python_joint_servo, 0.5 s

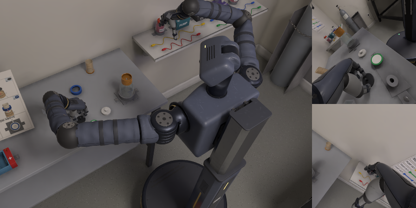R joints 105 40 -72 111 -105 99 -112, 511 -130 1132, 0 0 -100, 100 0 0, 96, tips 15 -12 123, 21 106 124, 4 106 125, -13 107 122, -28 104 102. L joints 92 67 -116 78 136 -66 -96, 488 387 821, 0 0 -100, 0 100 0, 15, tips 15 -25 124, 15 -66 125, 6 -43 74, -10 -41 66, -22 -39 60. Torso joints 638. Base. Camera -382 665 2063, 47 -41 -78, -58 -81 8
right.servo_j([1.825, 0.695, -1.253, 1.943, -1.829, 1.731, -1.963])
right.gripper.move(0.096)
right.move_thumb(0.015, -0.012, 0.123)
right.move_index(0.021, 0.106, 0.124)
right.move_middle(0.004, 0.106, 0.125)
right.move_ring(-0.013, 0.107, 0.122)
right.move_little(-0.028, 0.104, 0.102)
left.servo_j([1.610, 1.169, -2.017, 1.369, 2.378, -1.147, -1.683])
left.gripper.move(0.015)
left.move_thumb(0.015, -0.025, 0.124)
left.move_index(0.015, -0.066, 0.125)
left.move_middle(0.006, -0.043, 0.074)
left.move_ring(-0.010, -0.041, 0.066)
left.move_little(-0.022, -0.039, 0.060)
torso.move(0.638)
base.move(0.000, 0.000, 0.000)

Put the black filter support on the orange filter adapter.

left.servo_j([1.606, 1.168, -2.016, 1.367, 2.378, -1.146, -1.687])
left.gripper.move(0.005)
left.move_thumb(0.015, -0.031, 0.124)
left.move_index(0.016, -0.057, 0.126)
